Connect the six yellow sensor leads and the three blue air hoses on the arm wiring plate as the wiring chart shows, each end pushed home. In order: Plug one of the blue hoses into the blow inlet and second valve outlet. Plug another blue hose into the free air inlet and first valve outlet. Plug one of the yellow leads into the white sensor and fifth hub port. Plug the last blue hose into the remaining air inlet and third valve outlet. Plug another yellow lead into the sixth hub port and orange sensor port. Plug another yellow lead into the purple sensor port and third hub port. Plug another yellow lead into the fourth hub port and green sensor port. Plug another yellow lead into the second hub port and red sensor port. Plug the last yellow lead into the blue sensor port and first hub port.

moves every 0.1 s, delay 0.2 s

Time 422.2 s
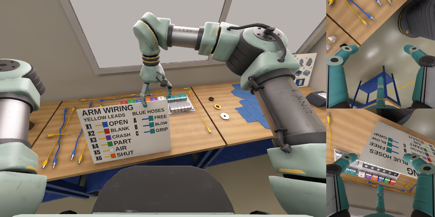C546 R492574346500600500400500500110t500435647i553531647m447531647e557521319 L356584264500600500600500500109t500565647i553469647m447469647e404539312 E500546

R512456493501492502500t500508500i490494500m510494500 L492502492500500501500t500492500i490506500m510506500
R518466491502488503500t500508500i490494500m510494500 L487505488t500492500i490506500m510506500
R524478487502483505500t500508500i490494500m510494500 L482507484500501502500t500492500i490506500m510506500
R529488485503480506500t500508500i490494500m510494500 L478509480t500491500i490506500m510506500
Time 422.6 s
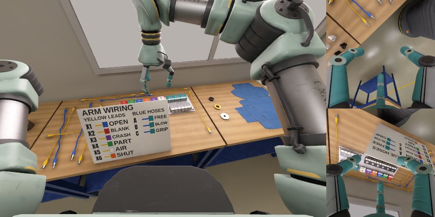C546 R494560344498600501400499493085t500444647i541524647m459524647e559512315 L354585263500600500600500500085t500556647i542476647m458476647e402540311 E500546

R532495483503477506500t500508500i489494500m511494500 L475510478501501502500t500491500i489506500m511506500
R534498483504476506500t500511500i494497500m509495500 L473511477501501502500t500489500i489506500m511506500
R534499482504475506500t500512500i495497500m505497500 L472512476t500488500i489506500m511506500
R535499482505475506500t500512500i497498500m503498500 L472512476500501502500t500488500i495503500m505503500
